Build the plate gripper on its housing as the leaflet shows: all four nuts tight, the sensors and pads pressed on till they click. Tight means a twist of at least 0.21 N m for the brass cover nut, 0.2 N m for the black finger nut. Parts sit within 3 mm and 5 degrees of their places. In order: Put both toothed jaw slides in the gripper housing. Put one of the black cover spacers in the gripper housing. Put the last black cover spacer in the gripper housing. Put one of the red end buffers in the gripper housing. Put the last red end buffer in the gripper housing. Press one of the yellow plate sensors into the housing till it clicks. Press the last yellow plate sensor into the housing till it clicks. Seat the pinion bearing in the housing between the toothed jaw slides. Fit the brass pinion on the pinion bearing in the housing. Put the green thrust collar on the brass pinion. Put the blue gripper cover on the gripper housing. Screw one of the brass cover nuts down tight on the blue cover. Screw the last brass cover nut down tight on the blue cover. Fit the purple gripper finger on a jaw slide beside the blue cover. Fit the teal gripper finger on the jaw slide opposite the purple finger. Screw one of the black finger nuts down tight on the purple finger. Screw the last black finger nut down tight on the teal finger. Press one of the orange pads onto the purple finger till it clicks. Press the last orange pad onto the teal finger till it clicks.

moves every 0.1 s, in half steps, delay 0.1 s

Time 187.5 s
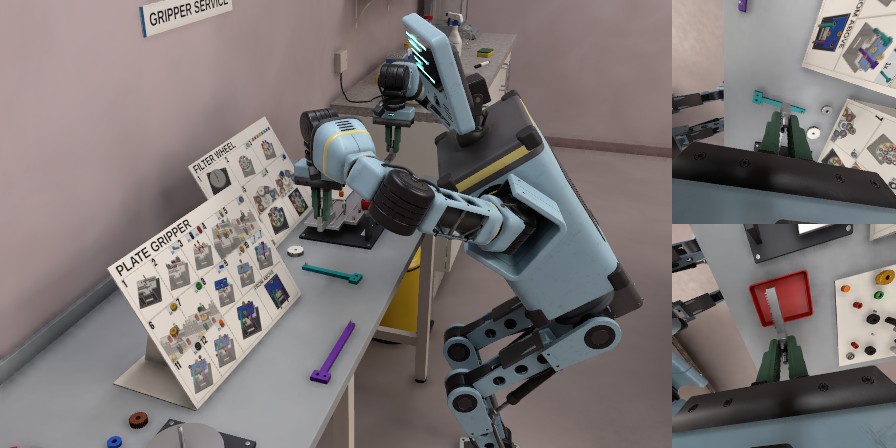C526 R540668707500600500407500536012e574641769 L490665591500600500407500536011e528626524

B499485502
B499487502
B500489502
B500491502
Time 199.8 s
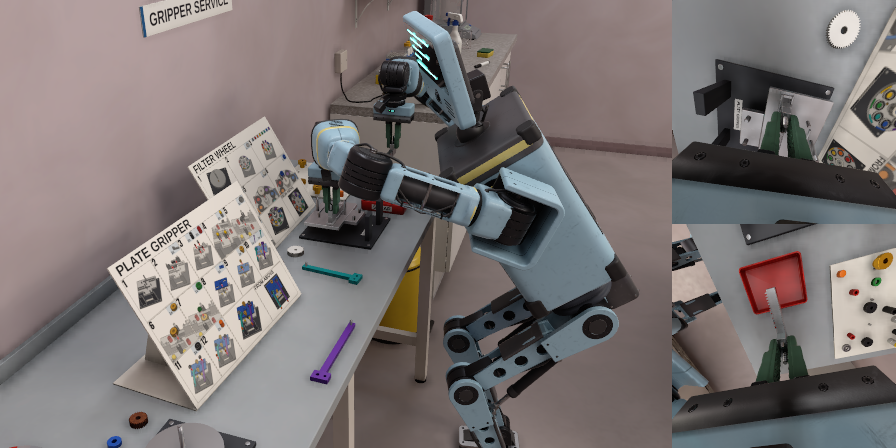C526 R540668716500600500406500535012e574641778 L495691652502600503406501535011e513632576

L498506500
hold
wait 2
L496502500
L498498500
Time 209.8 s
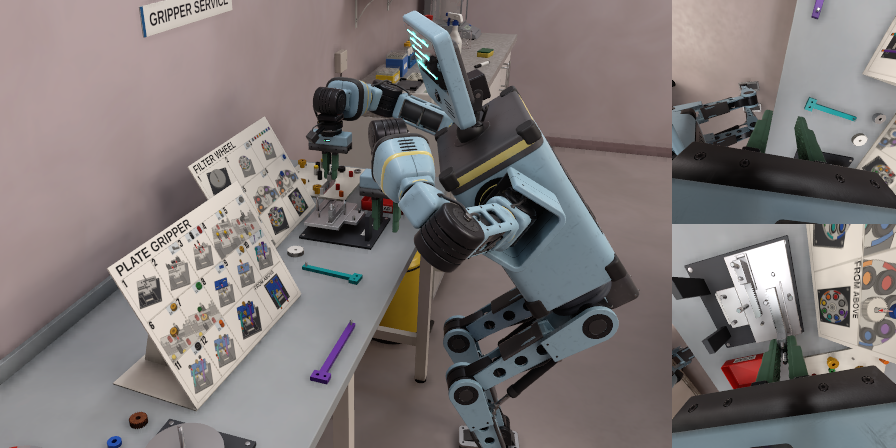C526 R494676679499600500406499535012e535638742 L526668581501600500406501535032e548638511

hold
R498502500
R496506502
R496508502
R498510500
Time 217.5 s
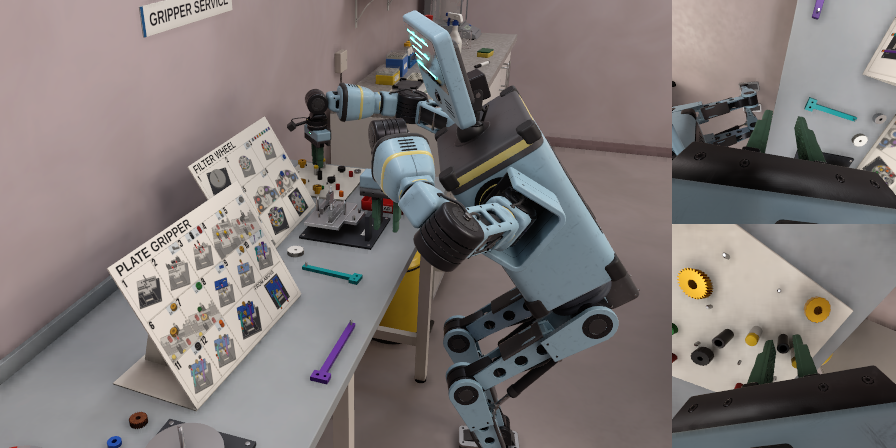C526 R483702769499600500459499591026e560654773 L526669581501600500406501535032e548637511

R500500500500500500475
hold
R500500500
hold
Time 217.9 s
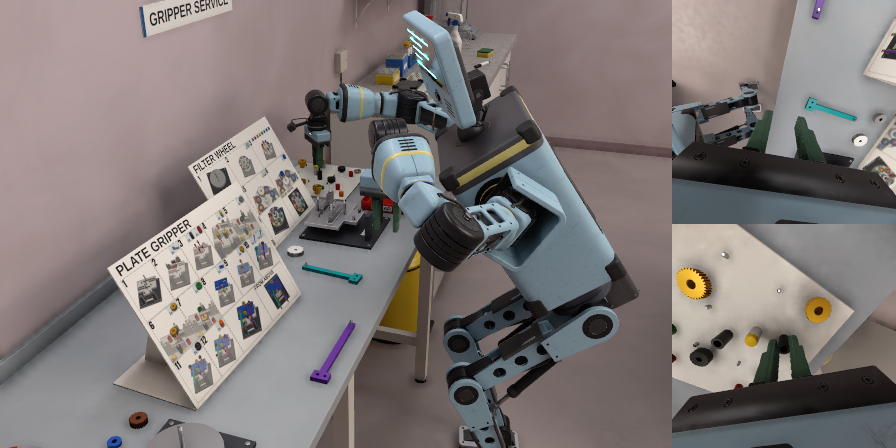C526 R483702769499600500459499591015e560654773 L526669581501600500406501535032e548637511

R500498500
R500484500
R500468500
R500450498
R500434498
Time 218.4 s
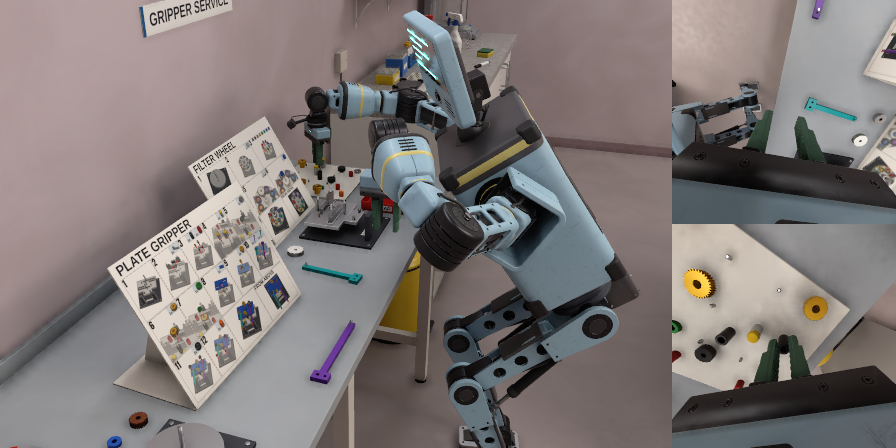C526 R483699769499600500459499591015e560653773 L526669581501600500406501535032e548637511

R499416494500502500500
R500410482500506500500e488458484
R502426450500512498500e488462482
R502450420500520498500e486474482
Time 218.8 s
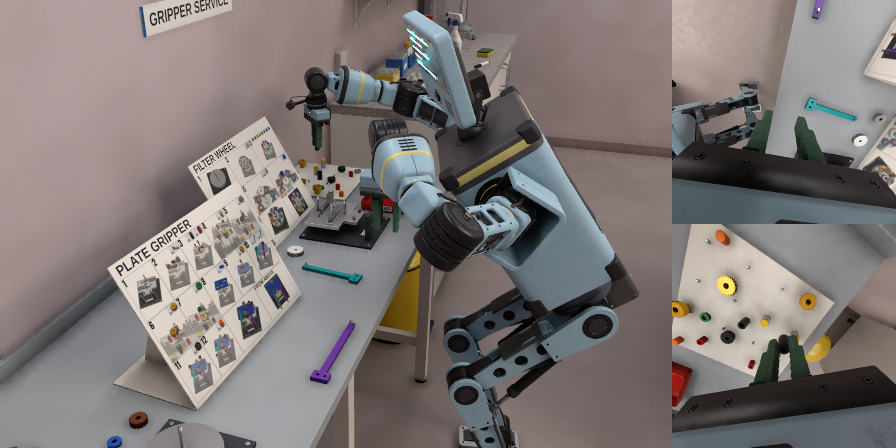C526 R483682767499600500461499592015e558646771 L526669581501600500406501535032e548637511

R499474403500524500500e484488484
R502490398500528500500e482492484
R502500396498530500500e482490482
R502500396498530500500
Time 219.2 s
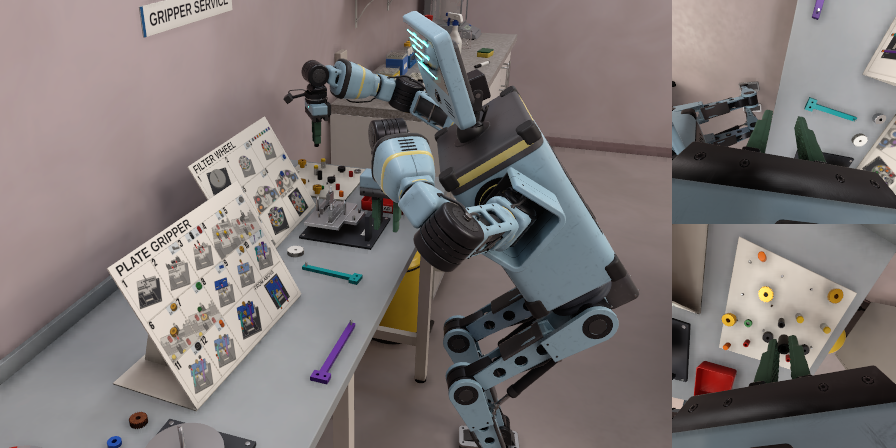C526 R483674747499600501478499598015e554642767 L526668581501600500406501535032e548637511

R502500396498530500500
R502500396500532500500
R502500398500532500500
R502500396498532500500e467484458
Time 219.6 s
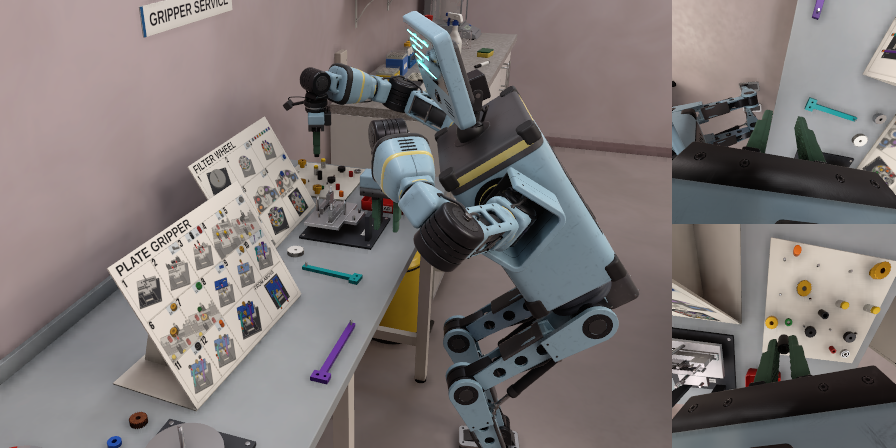C526 R484675724499600501501499600015e548640761 L526669581501600500406501535032e548637511

R502502396498530500500
R502500396498528500500
R502500398500524500500
R502500398500520500500
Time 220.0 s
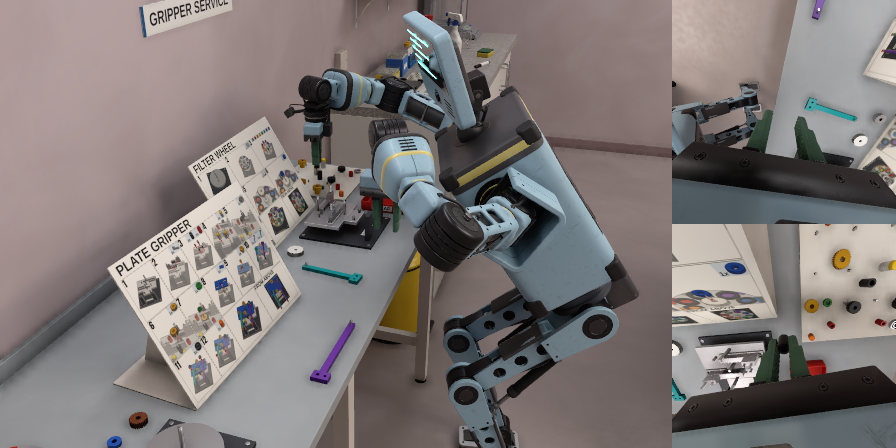C526 R484675701499600500524500597014e540638750 L526668581501600500406501535032e548637511

R502504398498514502500e469484438
R502506402
R502510416500502500500
R502518434
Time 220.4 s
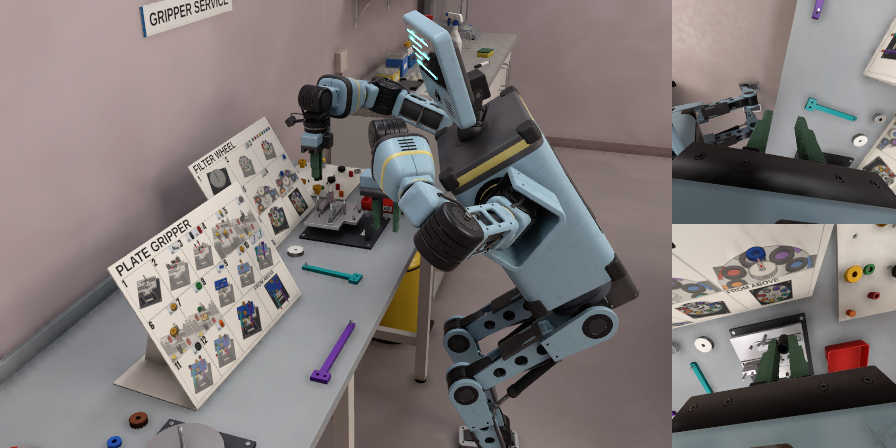C526 R484675678499600500534500594014e533635737 L526668581501600500406501535032e548637511

R500520464
R499518488 L500500500
R500512498
hold
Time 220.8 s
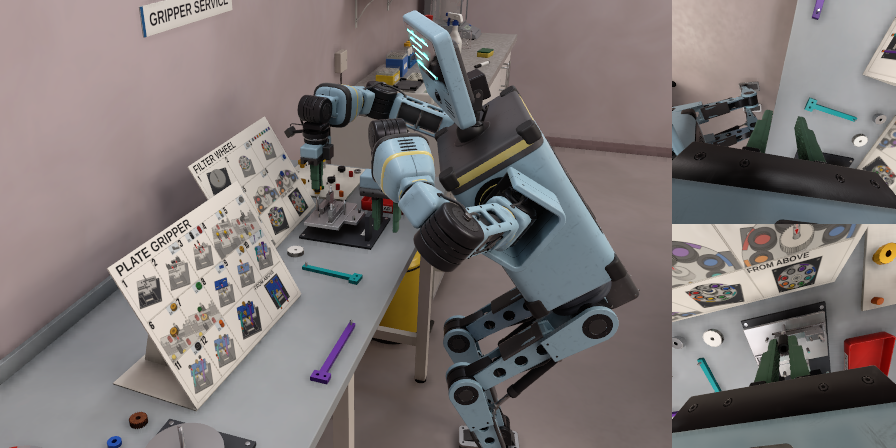C526 R484679669499600500535500594014e530637730 L526669581501600500406501535032e548637511

hold
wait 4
R500502500
R498508500498500500500
R498512502
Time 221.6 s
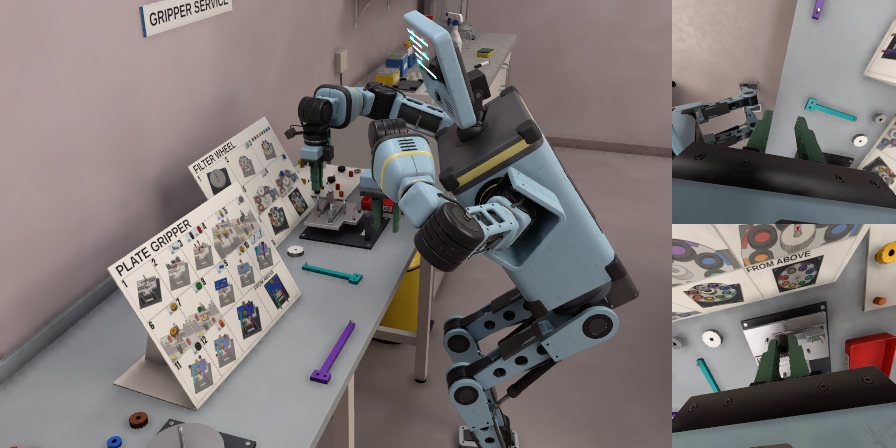C526 R484680669499600500535500594014e530637730 L526669581501600500406501535032e548637511

R500512502
R502510500
R500510500
R500514500
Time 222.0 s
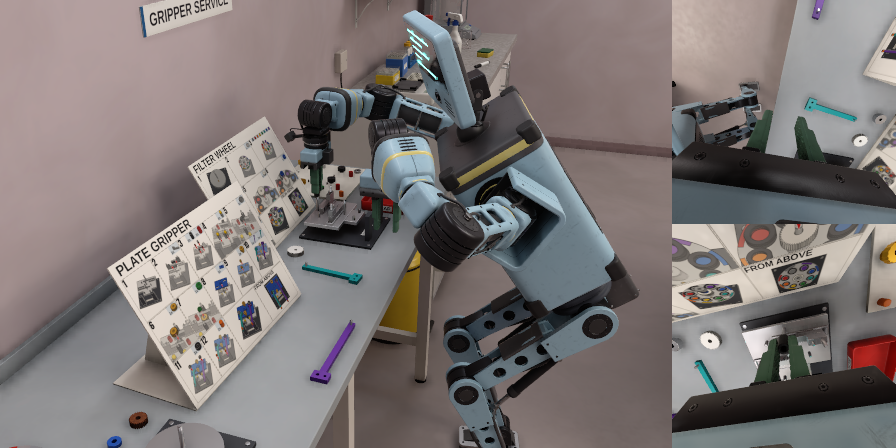C526 R484682669499600499535501594014e529638731 L526669581501600500406501535032e548637511

R500500500500500500500
hold
hold
hold
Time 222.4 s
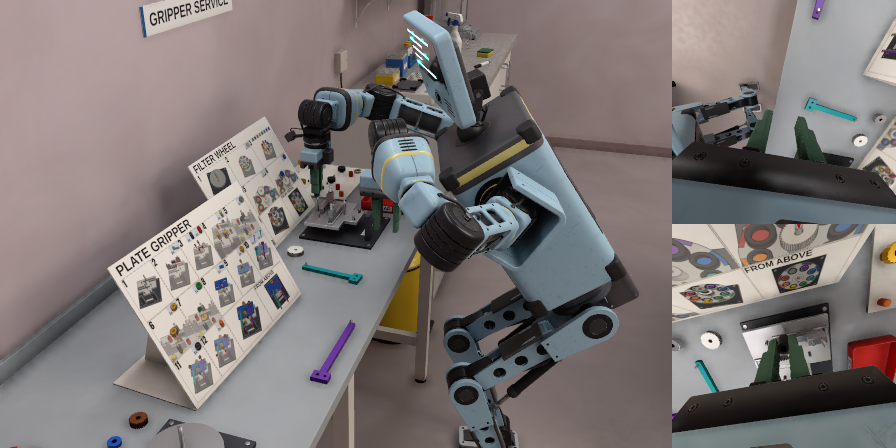C526 R484682669499600499535501594014e529639731 L526669581501600500406501535032e548637511

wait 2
R500504500
R500506500
R500506500
hold
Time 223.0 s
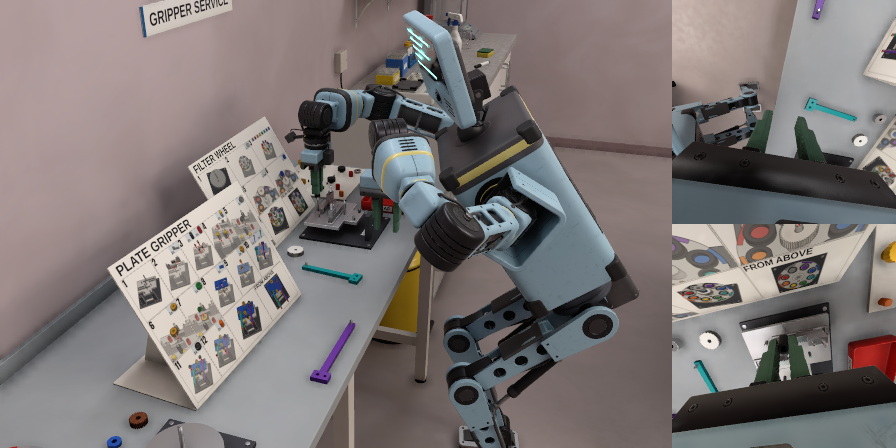C526 R484683669499600499535501594014e529639731 L526669581501600500406501535032e548637511

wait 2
R498502500
R498506500
R500510500
R500512502502500500500
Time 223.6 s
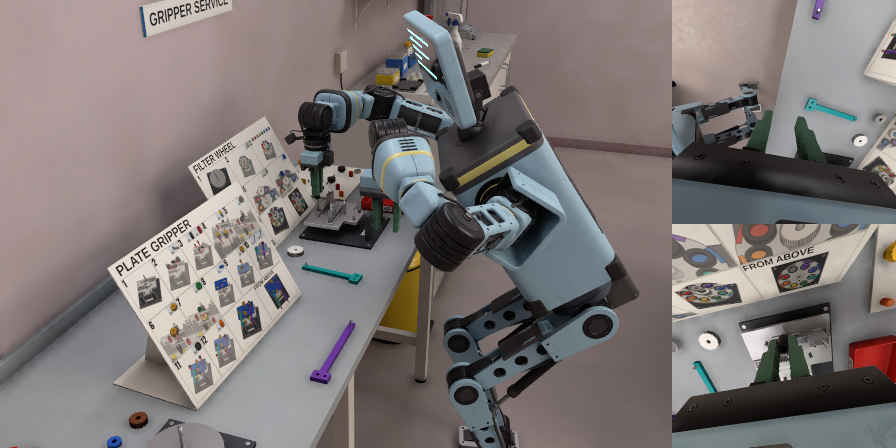C526 R484684669499600499535501594014e529639731 L526669581501600500406501535032e548637511

R500512502
R498510500
R498510500
R498512500
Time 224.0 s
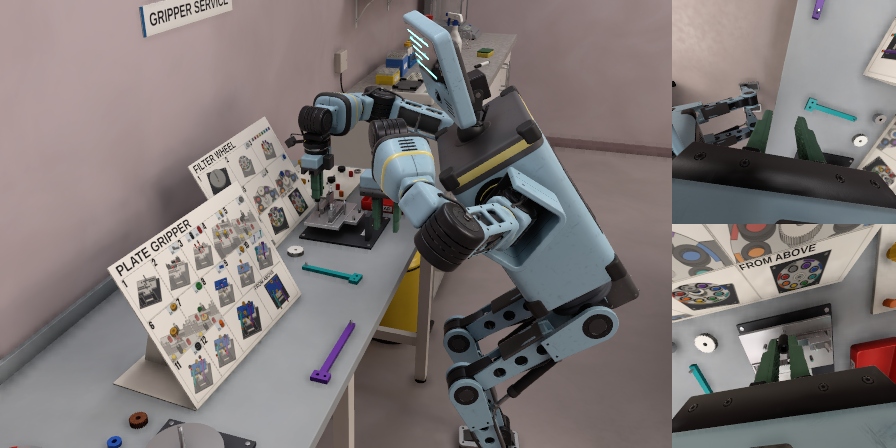C526 R484686669499600500535500594014e529641731 L526669581501600500406501535032e548637511

R500512502
R500512502
R498512500
R498512500
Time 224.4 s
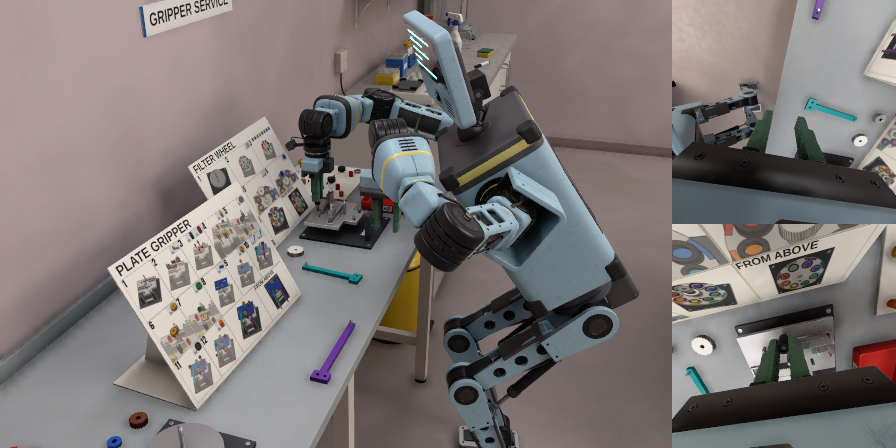C526 R484689669499600500535500594014e529642732 L526669581501600500406501535032e548637511

R498510502
R500510502
R498512502
R498512500
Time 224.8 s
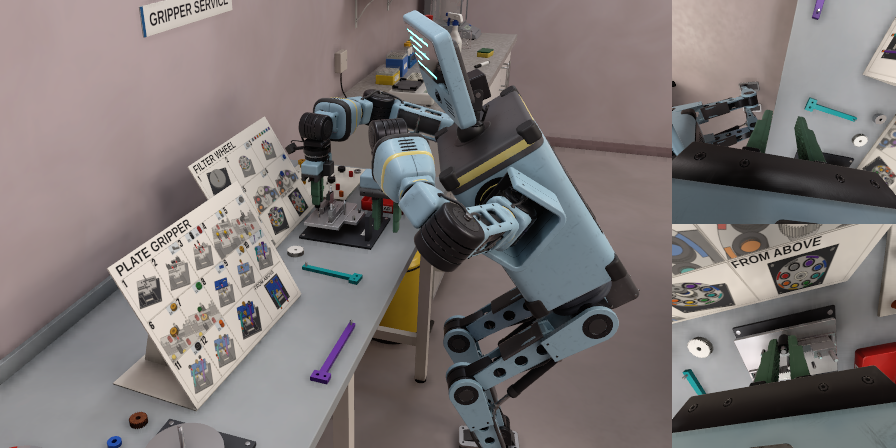C526 R484691669499600500535500594014e529643732 L526669581501600500406501535032e548637511

R498510500
R498512500
R498512500
R498510502
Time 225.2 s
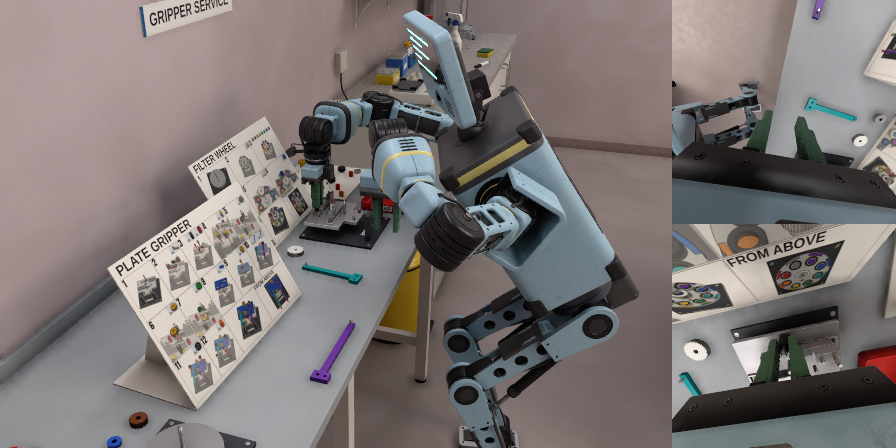C526 R484693669499600500535500594014e528644732 L526669581501600500406501535032e548637511

R498510502
R498500500
hold
hold
hold
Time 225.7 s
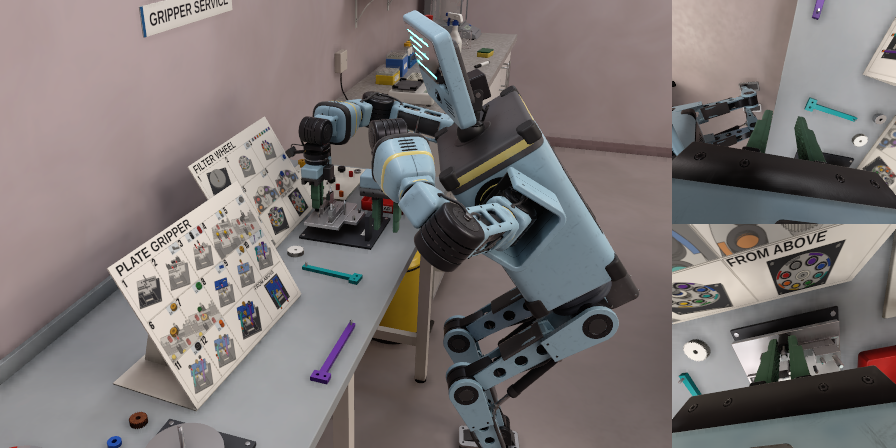C526 R484693669499600500535500594014e528645732 L526669581501600500406501535032e548637511

hold
hold
R498500502500500500510
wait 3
R502496498
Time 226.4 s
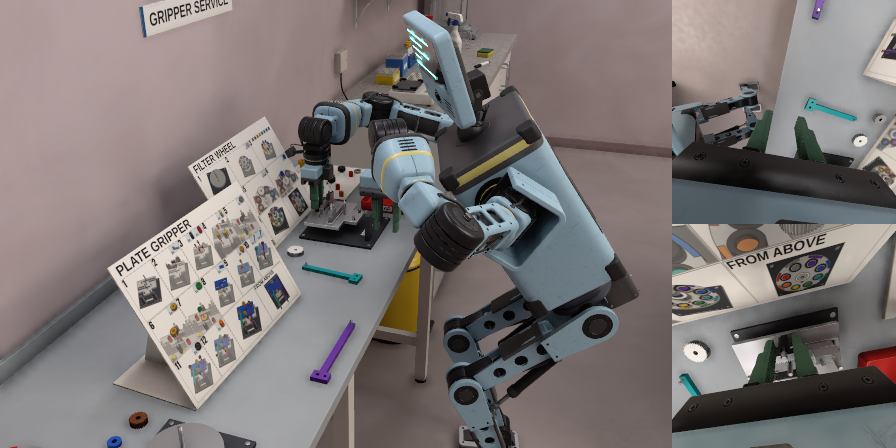C526 R484693669499600500535500594024e528645732 L526669581501600500406501535032e548637511

R502482500
R500466500
R500448502
R500438514
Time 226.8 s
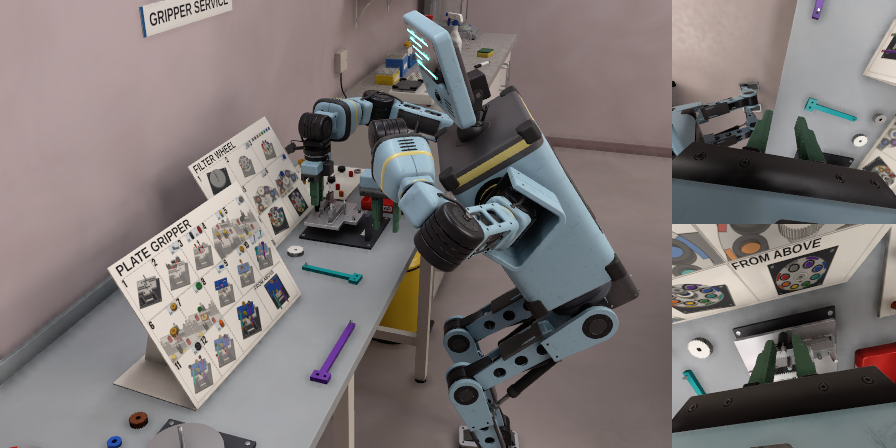C526 R484689669499600500535500594024e528643732 L526669581501600500406501535032e548637511

R499440544
R499454574e528478550
R501478595
R500496603
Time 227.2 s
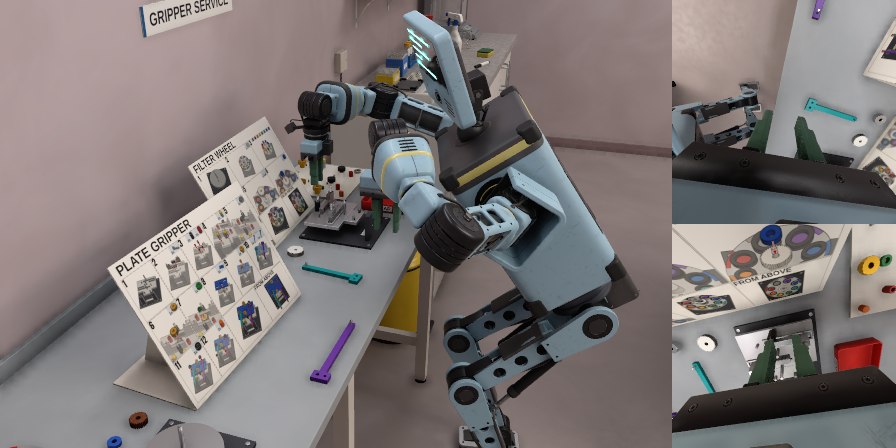C526 R484677678499600500535500594024e532638737 L526669581501600500406501535032e548637511

R500508605
R500512603
R500512603500500500500e541510559
R500512603500500500503
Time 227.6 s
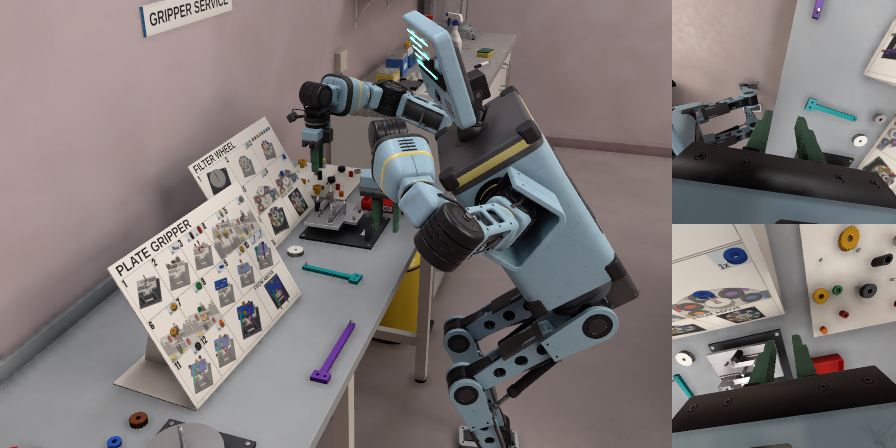C526 R484678701499600500535500594024e540641752 L526669581501600500406501535032e548637511

R500512603
R500514605
R500514605
R500518601e536512535
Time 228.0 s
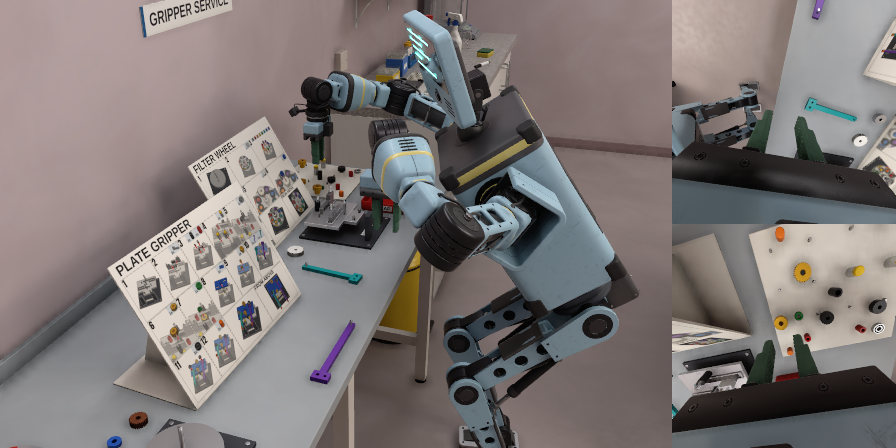C526 R484680724499600499535501594027e549644763 L526669581501600500406501535032e548637511

R501526597e533512530
R500538585500500500500e527516525
R501550559
R500552530
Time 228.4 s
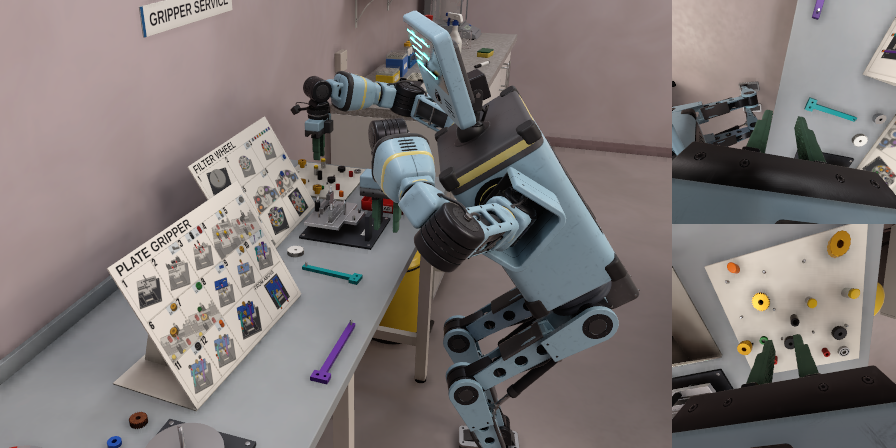C526 R485686745499600499535501594027e556647770 L526668581501600500406501535032e548637511

R499540510
R500524502
R500510500
hold
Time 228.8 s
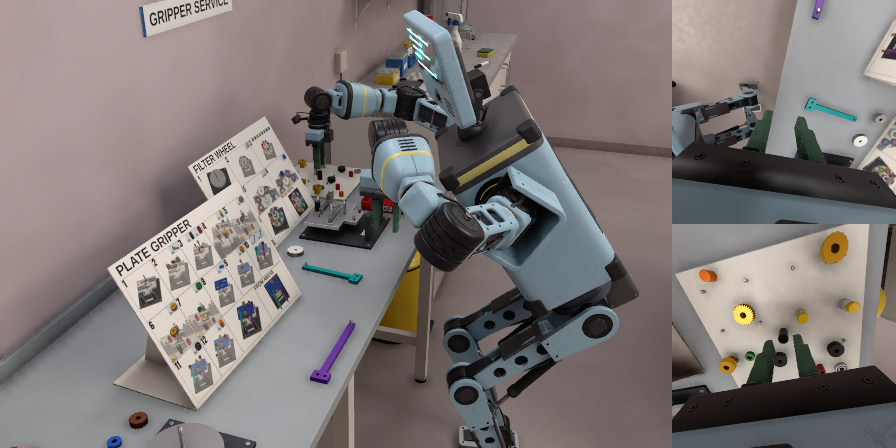C526 R484695749499600499534501594027e558651772 L526669581501600500406501535032e548637511

hold
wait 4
R500510498
R500520496
R500526498
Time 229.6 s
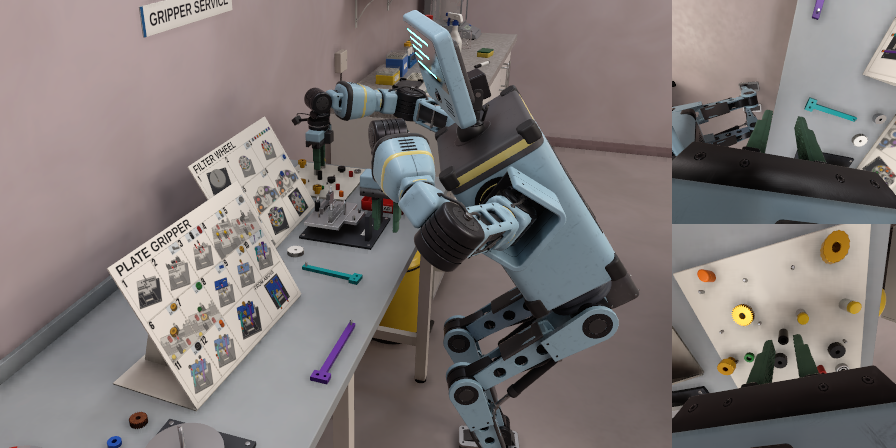C526 R485696749499600499535501594027e558652772 L526669581501600500406501535032e548637511

R500526500
R500522500
R500514500
R500506500
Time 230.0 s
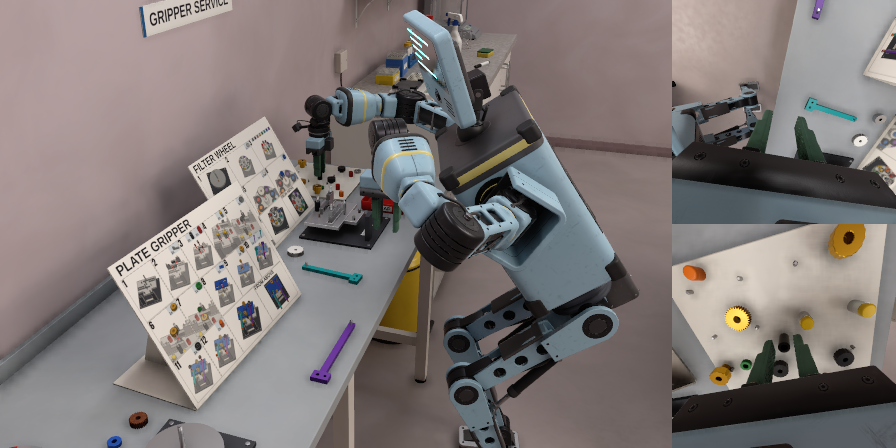C526 R485702749499600500535501594027e558654772 L526669581501600500406501535032e548637511

hold
R500500500500502500473
hold
hold
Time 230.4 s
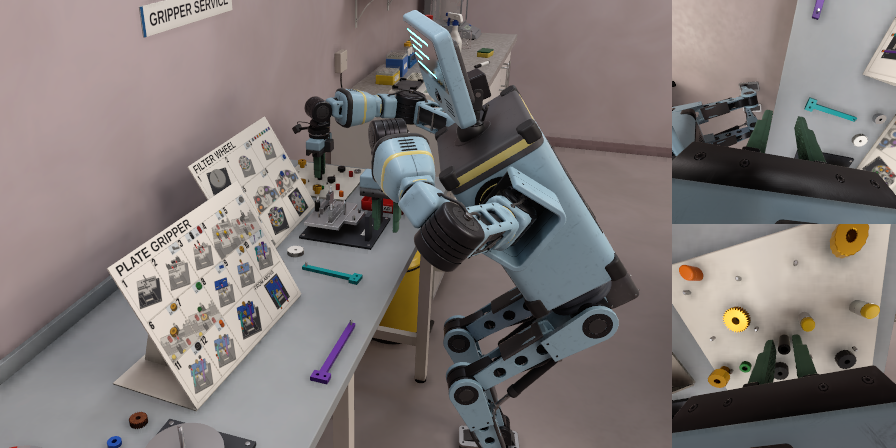C526 R485702749499600500535501594017e558654772 L526669581501600500406501535032e548637511

hold
R500498500
R500484500
R500468500
R500446500
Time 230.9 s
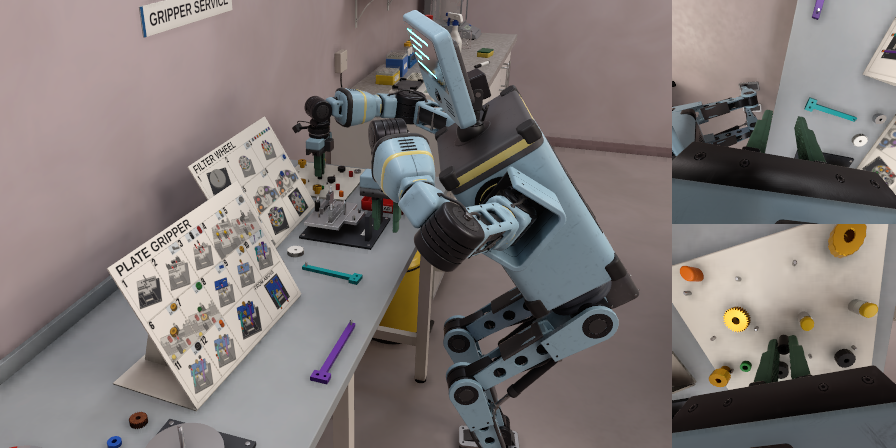C526 R485701749499600500535501594015e558654772 L526669581501600500406501535032e548637511

R500430496e495466491 Le500500500
R505422474
R510422447
R518444420
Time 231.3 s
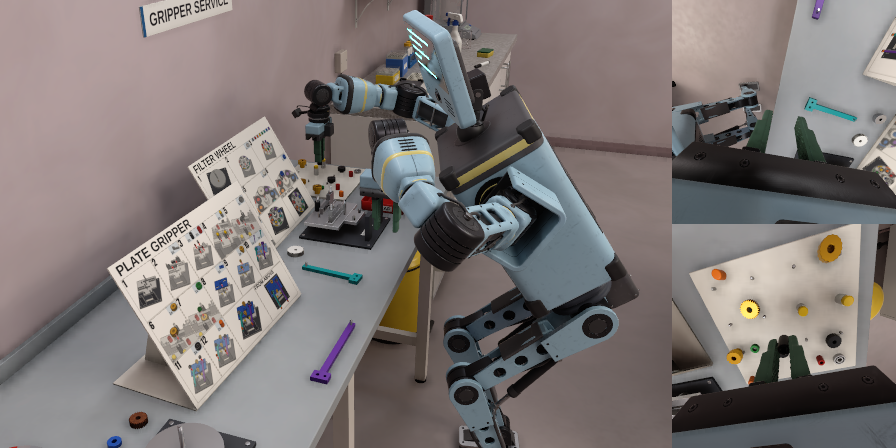C526 R485687747499600499535501594015e557648771 L526669581501600500406501535032e548637511

R522468402
R522484396e475480475
R523492392
R523494392
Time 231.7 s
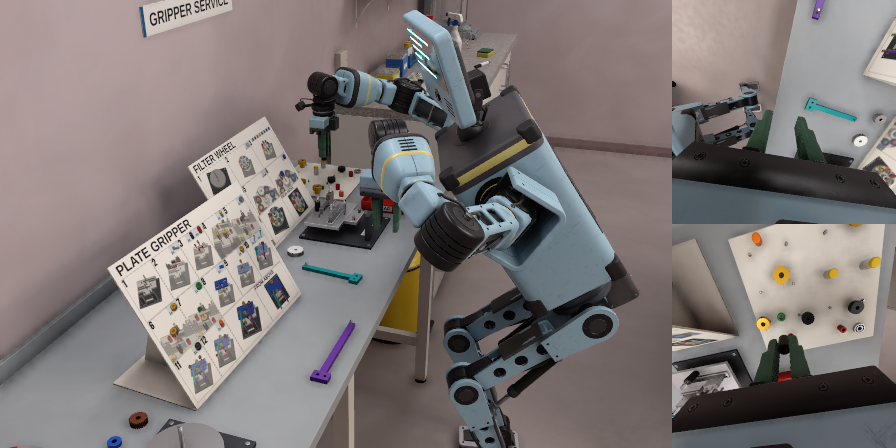C526 R489678726499600500535500594015e553643766 L526669581501600500406501535032e548637511

R523494392
R523494392e465484458
R523494392500498500500e466476452
R525494392
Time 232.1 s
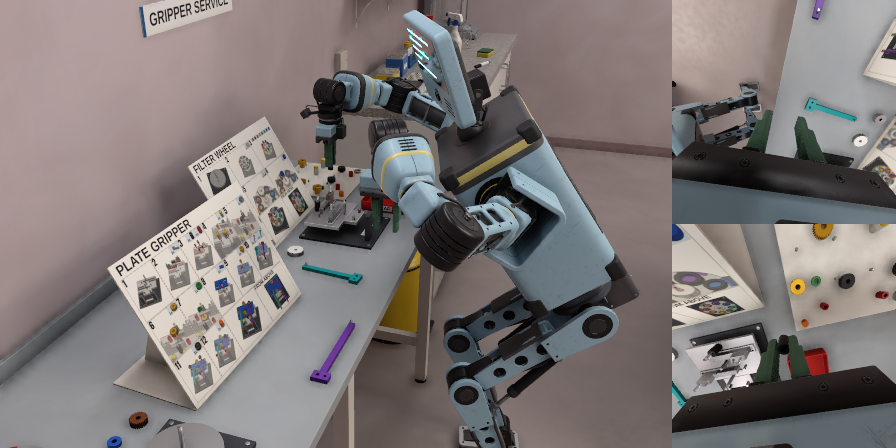C526 R494677702499600500535500594015e545640758 L526669581501600500406501535032e548637511

R523494392
R523496392
R523498396
R521506408e473486438
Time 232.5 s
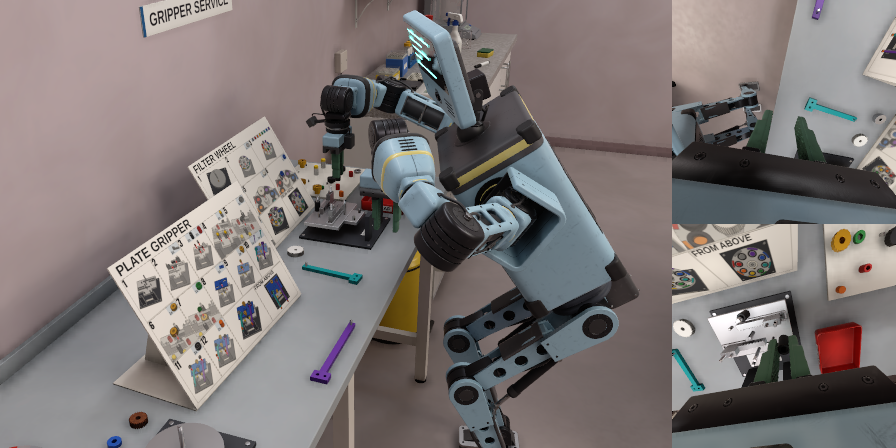C526 R499676678499600500535500594015e536636744 L526669581501600500406501535032e548637511

R517512427498500500500
R509518459
R502520482
R500512496
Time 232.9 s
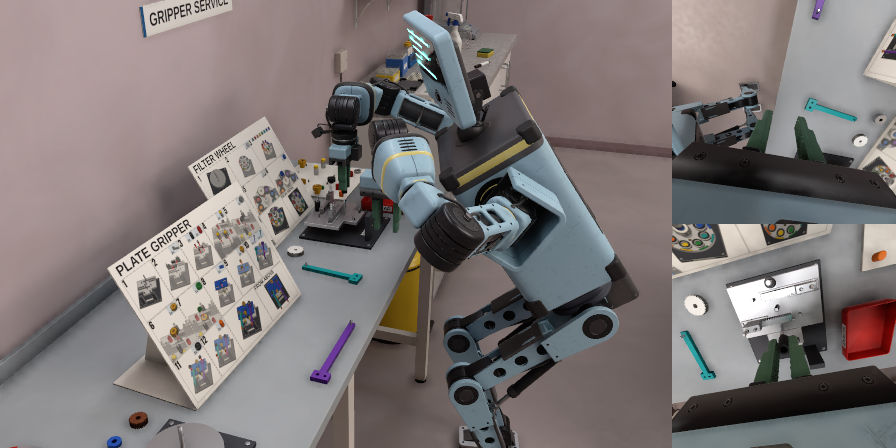C526 R503678663499600500535500594015e532635733 L526669581501600500406501535032e548637511

hold
R500500500
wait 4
R500502500
R502506502
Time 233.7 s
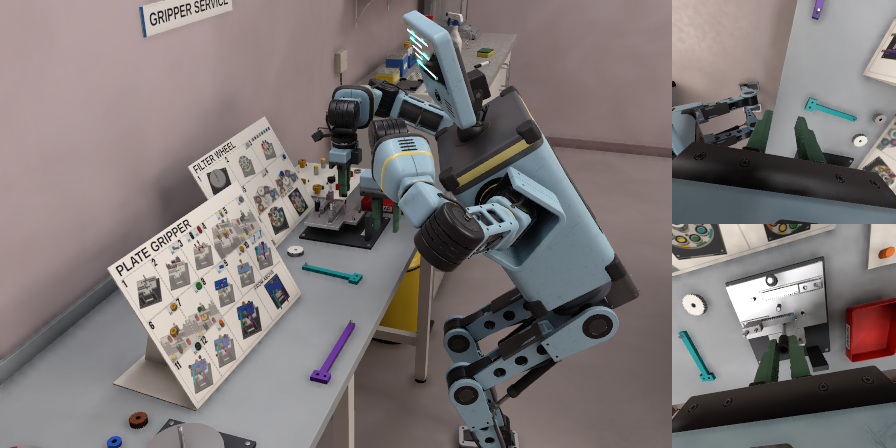C526 R503680662499600500535500594015e531635733 L526669581501600500406501535032e548637511

R502510502
R502510500
R500510500
R500510500
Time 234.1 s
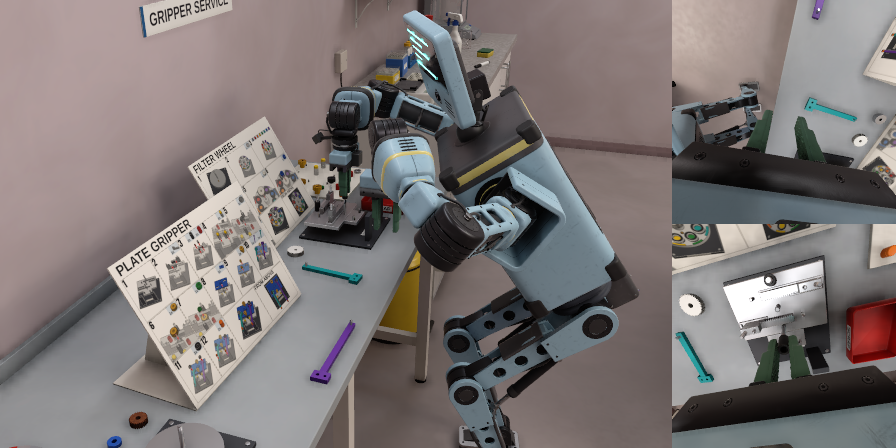C526 R503681662499600500535500594015e531636733 L526669581501600500406501535032e548637511

R500512500
R500512500
R500510500
R500510500
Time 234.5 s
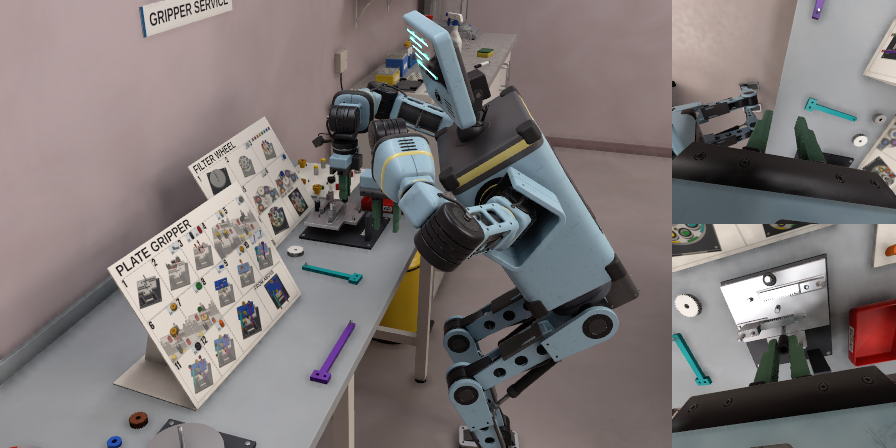C526 R503684662499600500535500594015e531638734 L526669581501600500406501535032e548637511

R500510500
R500510500
R500510500
R500512500
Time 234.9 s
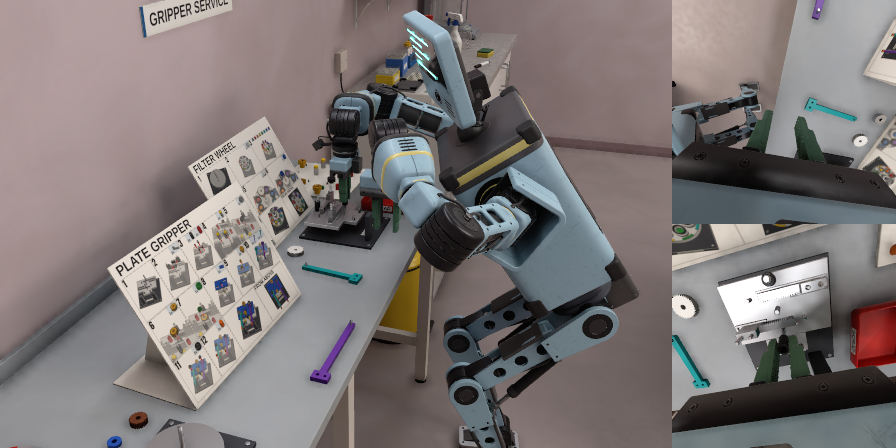C526 R503686662499600500535500594015e530639734 L526669581501600500406501535032e548637511

R500512500
R500510500
R500510500
R500510500
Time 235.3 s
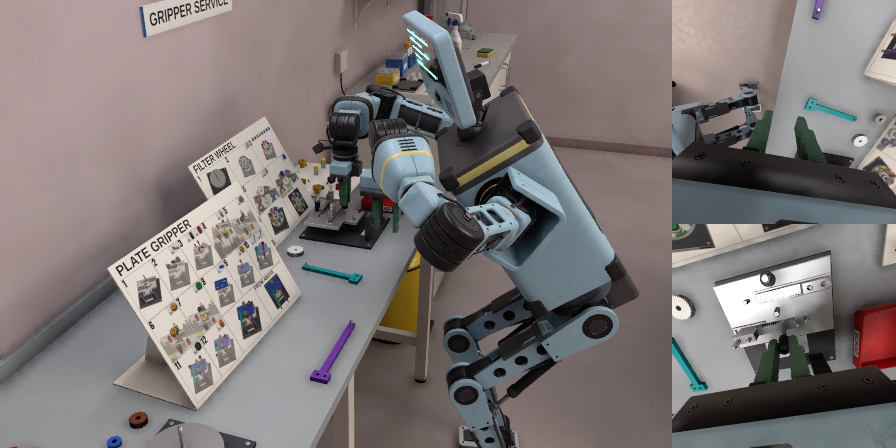C526 R503689662499600500535500594015e530640734 L526669581501600500406501535032e548637511

R500510500
R500510500
R500510500
R500510500
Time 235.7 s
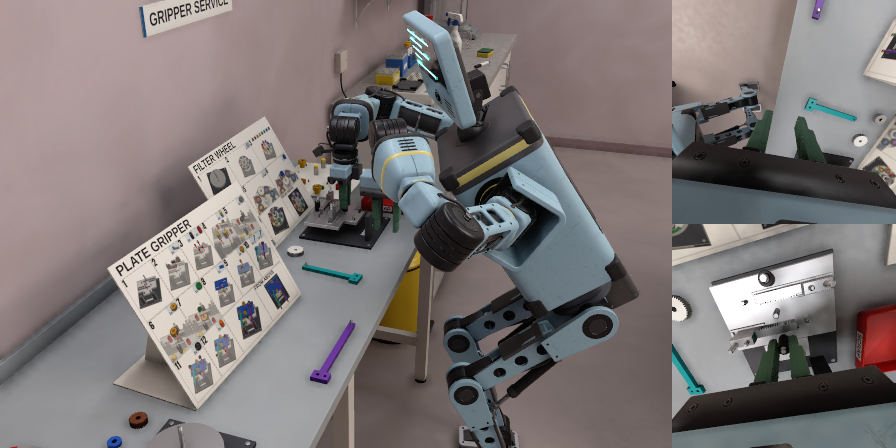C526 R503691662499600500535500594015e530641734 L526669581501600500406501535032e548637511

R500510500
R500510500
R500510500
R500510500
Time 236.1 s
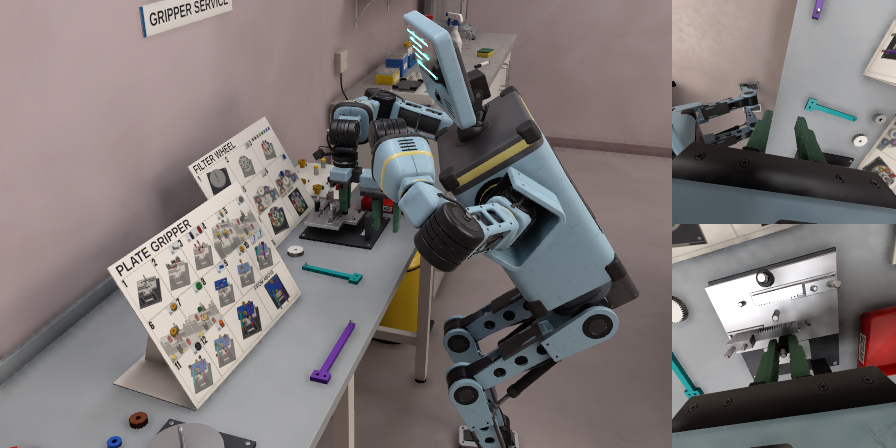C526 R503693662499600500535500594015e530643734 L526669581501600500406501535032e548637511

R500510500
R500500500
hold
hold
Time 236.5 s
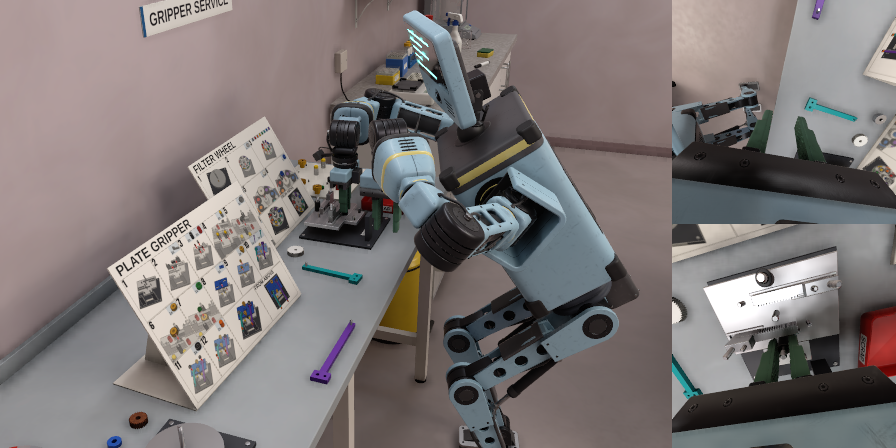C526 R503693662499600500535500594015e530643734 L526669581501600500406501535032e548637511

R500500500
hold
hold
R500500500500500500510
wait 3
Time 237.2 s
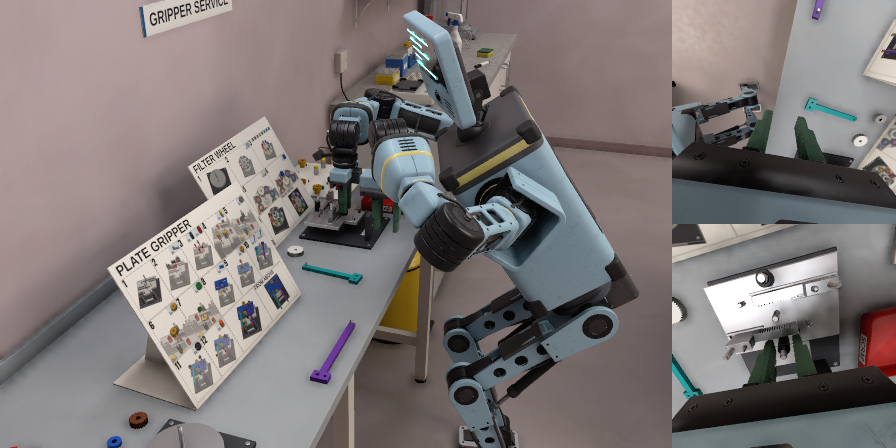C526 R503693662499600500535500594025e530643734 L526669581501600500406501535032e548637511

hold
R500488502
R500472502
R500452500
R500438502
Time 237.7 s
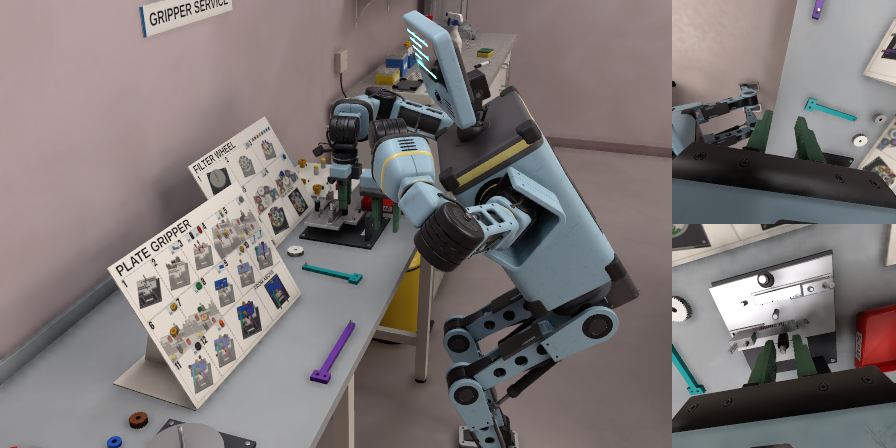C526 R503689662499600500535500594025e530642734 L526669581501600500406501535032e548637511

R498428520500494500500
R497428544500484500500
R493454574500474500500e528486550
R493488596502466500500e534506569
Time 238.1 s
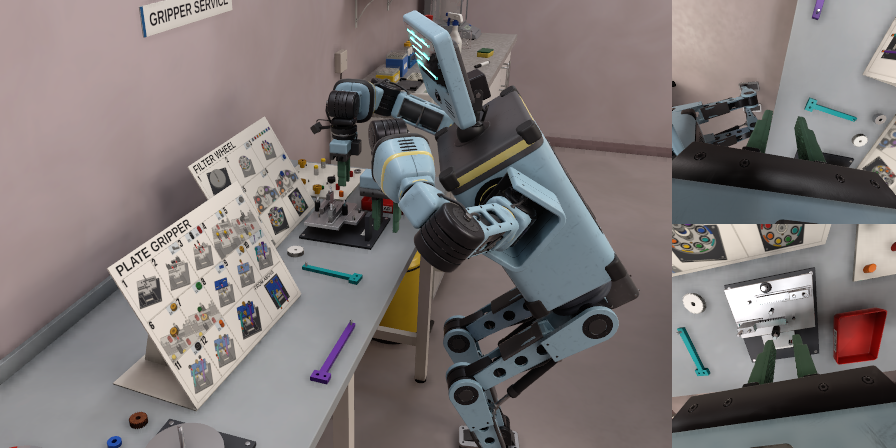C526 R503674669499600499527501596025e533636737 L526669581501600500406501535032e548637511

R492508604502460500500e537522575
R492518604500456500500e540532573
R494520604500456500500e542530567
R493520606502456500500
